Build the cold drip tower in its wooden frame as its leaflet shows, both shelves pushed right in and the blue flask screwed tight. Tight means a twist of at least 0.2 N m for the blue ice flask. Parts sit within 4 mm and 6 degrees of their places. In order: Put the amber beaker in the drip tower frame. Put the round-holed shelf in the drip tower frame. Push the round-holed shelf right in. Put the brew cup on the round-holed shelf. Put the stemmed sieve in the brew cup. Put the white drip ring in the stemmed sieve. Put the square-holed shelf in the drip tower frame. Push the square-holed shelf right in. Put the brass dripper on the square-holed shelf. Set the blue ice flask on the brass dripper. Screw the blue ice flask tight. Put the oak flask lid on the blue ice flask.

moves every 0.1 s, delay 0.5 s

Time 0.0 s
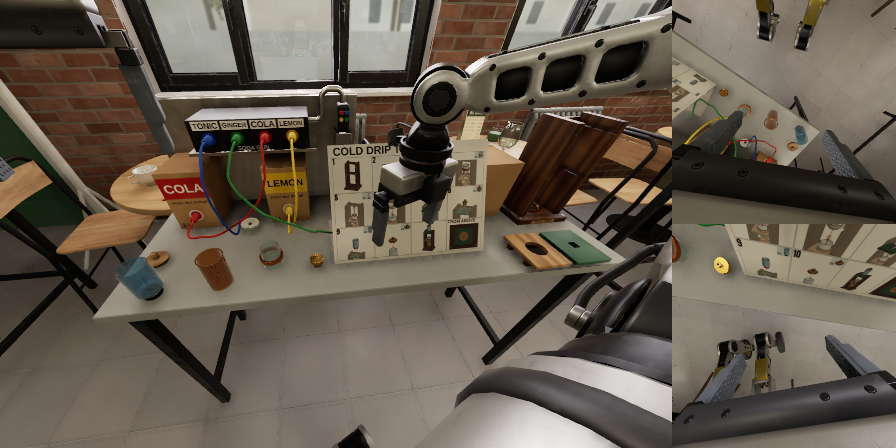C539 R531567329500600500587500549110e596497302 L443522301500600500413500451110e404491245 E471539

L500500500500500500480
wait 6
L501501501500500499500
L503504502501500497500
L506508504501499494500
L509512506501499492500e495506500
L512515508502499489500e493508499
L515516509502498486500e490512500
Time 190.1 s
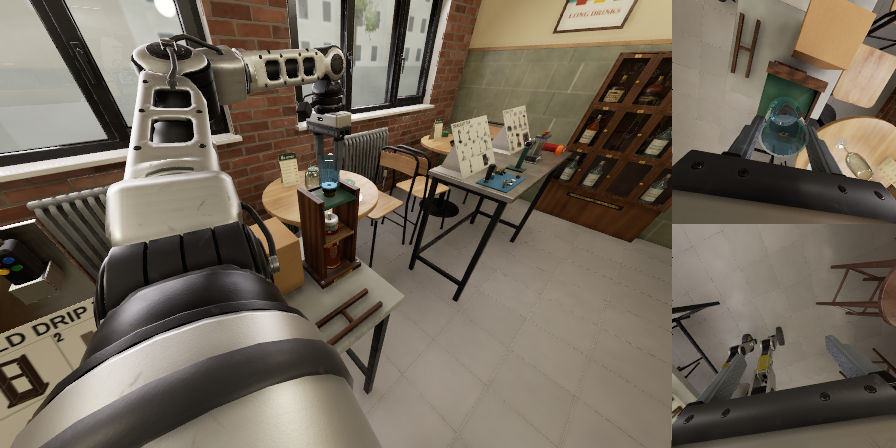C535 R599569199500600500550500413110e573499134 L495555395501600500438501578058e446506342 E560535

L500501502501553501500
L500501501501554500500
L500501501501554500500
L500500501501554500500
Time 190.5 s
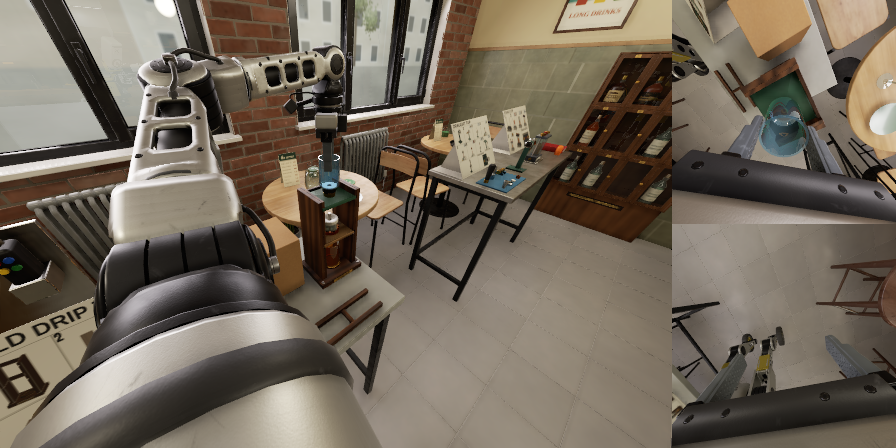C535 R599569199500600500550500413110e573499134 L495555394501600499526501597058e445510343 E560535

L500500501501554500500
L500500501501553500500
L500500501500550500500
L500500501500531500500
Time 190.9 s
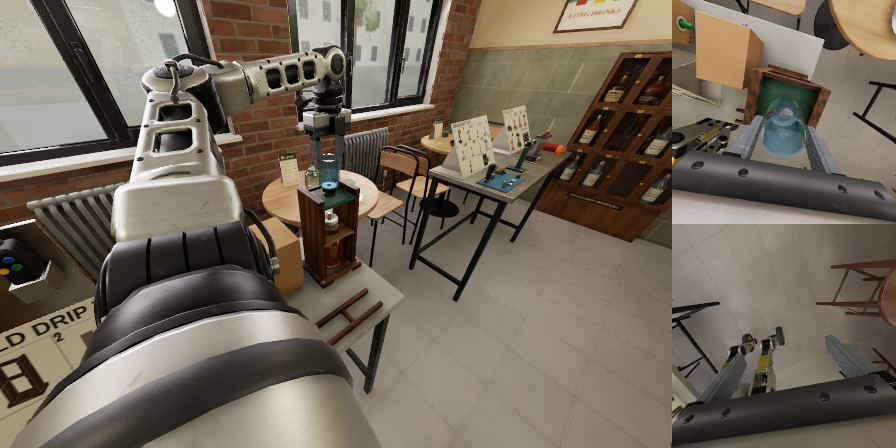C535 R599569199500600500550500413110e573499134 L495555394500600499583500556058e445512344 E560535

L500500501501511500500
hold
hold
L500500501501500500514
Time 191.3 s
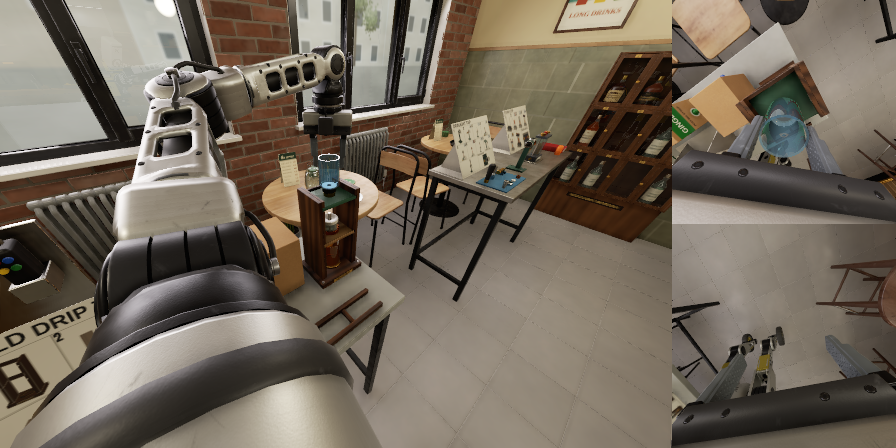C535 R599569199500600500550500413110e573498134 L495555394500600499596500470058e445514344 E560535

L500500501501500500510
hold
hold
L500500500500496500500
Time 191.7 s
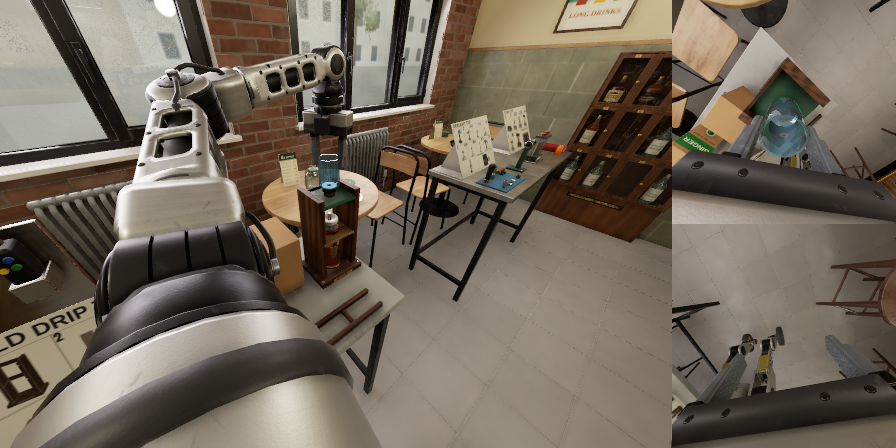C535 R599569199500600500550500413110e573498134 L495555394500600500592500461058e445514344 E560535

L500500500500477500500
L500500500500456500500
L500500500500447500500
L500500500500446500500e501492498
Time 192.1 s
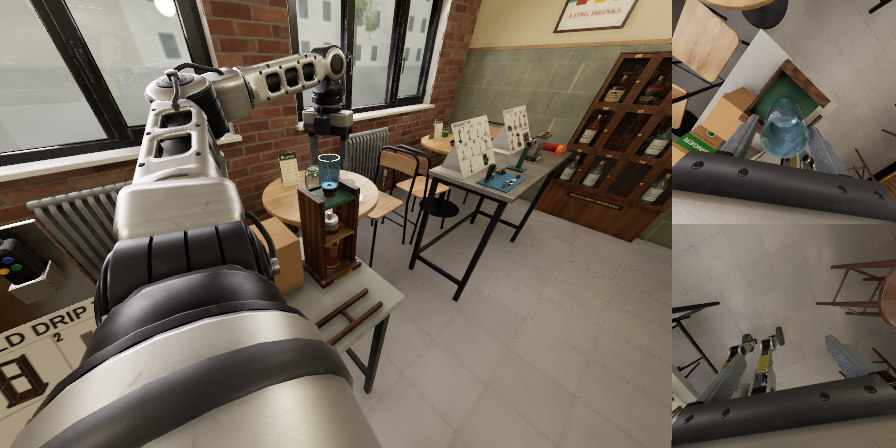C535 R599569199500600500550500413110e573498133 L495555395500600500592500461068e445514344 E560535

L500500500500446500500
L500500500500446500500
L500500500500446500500
L501500500500445500500
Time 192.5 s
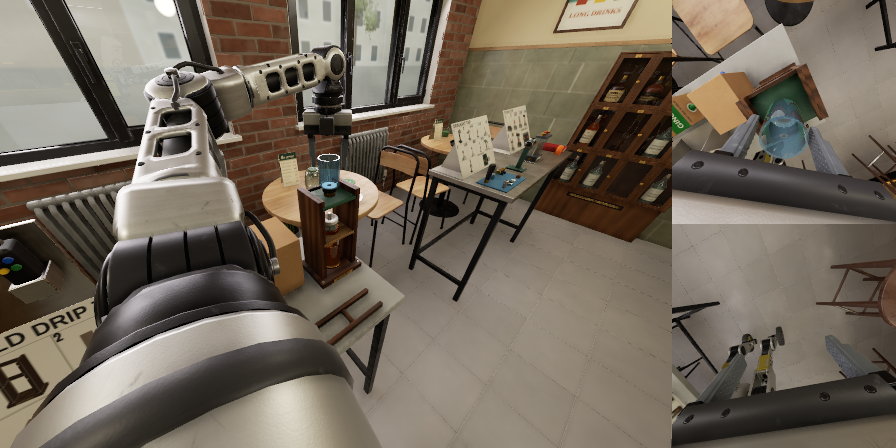C535 R599569199500600500550500413110e573498133 L495555395500600500599500515068e445514344 E560535

L501500500500445500500
L500500500500446500500
L499500500500446500500e501492497
L500500500500446500500
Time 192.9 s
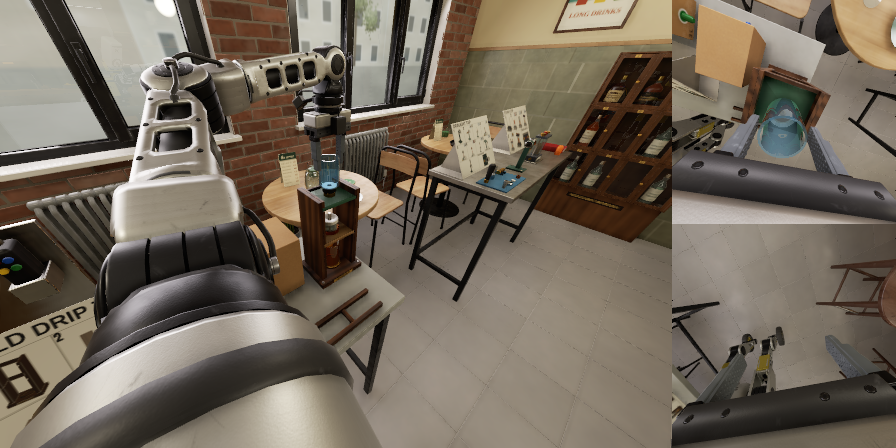C535 R599569199500600500550500413110e573498133 L495555395500600500556500583068e445511343 E560535

L501500500500446500500
L500500499500446500500
L500500499500446500500e501491496
L500500500501446500500
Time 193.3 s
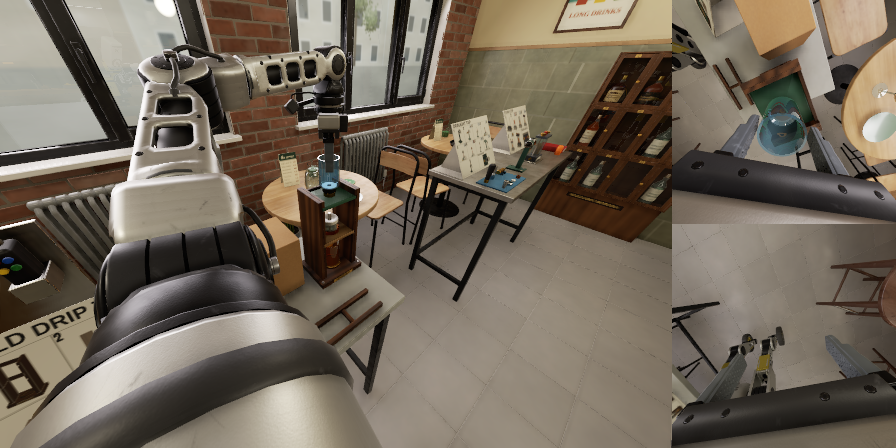C535 R599569199500600500550500413110e573498133 L495555395500600500486500599068e446509343 E560535

L500500500500446500500
L500500500500446499500
L499500500500445500500e504489495
L500500500500445500500
